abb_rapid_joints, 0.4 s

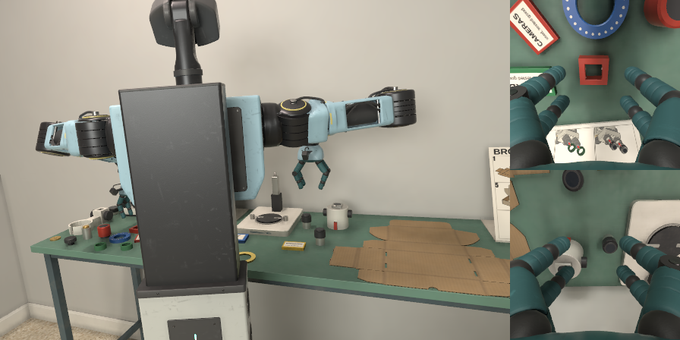R joints 114 82 -117 126 90 -85 -27, 378 -315 960, 2 0 -100, 34 94 1, 50, tips 19 -33 131, 19 33 131, -19 33 131, -19 -32 131. L joints 89 55 -110 81 93 -69 -92, 519 350 849, 0 0 -100, 45 89 0, 60, tips 19 38 131, 19 -38 131, -19 -38 131, -19 38 131. Torso joints 703. Base. Camera -794 -157 1262, 98 2 -20, 1 -100 -7
T_ROB_R: MoveAbsJ [114.1,82.0,-117.1,126.4,90.0,-84.5,-26.7], vmax, fine, tool0;
T_ROB_R: g_MoveTo 49.6;
T_ROB_R: Set_thumb [18.6,-33.0,130.8];
T_ROB_R: Set_index [18.6,32.8,131.1];
T_ROB_R: Set_middle [-18.6,33.1,130.8];
T_ROB_R: Set_ring [-18.6,-32.5,130.7];
T_ROB_L: MoveAbsJ [88.9,55.2,-110.3,80.8,92.9,-68.9,-91.8], vmax, fine, tool0;
T_ROB_L: g_MoveTo 59.5;
T_ROB_L: Set_thumb [18.6,37.7,130.9];
T_ROB_L: Set_index [18.6,-38.0,131.1];
T_ROB_L: Set_middle [-18.6,-37.8,131.1];
T_ROB_L: Set_ring [-18.6,37.7,131.0];
Set_torso [703.2];
Set_base [0.0,0.0,0.0];

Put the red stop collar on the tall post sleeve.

T_ROB_R: MoveAbsJ [114.1,82.1,-117.1,126.2,90.4,-85.2,-27.0], vmax, fine, tool0;
T_ROB_R: g_MoveTo 49.5;
T_ROB_R: Set_thumb [18.6,-33.4,130.7];
T_ROB_R: Set_index [18.6,32.7,131.1];
T_ROB_R: Set_middle [-18.6,32.8,130.8];
T_ROB_R: Set_ring [-18.6,-33.4,130.7];
T_ROB_L: MoveAbsJ [87.7,54.5,-110.4,80.0,92.6,-67.8,-91.7], vmax, fine, tool0;
T_ROB_L: g_MoveTo 60.1;
T_ROB_L: Set_thumb [18.6,37.9,130.9];
T_ROB_L: Set_index [18.6,-38.4,131.2];
T_ROB_L: Set_middle [-18.6,-38.2,131.2];
T_ROB_L: Set_ring [-18.6,38.1,131.0];
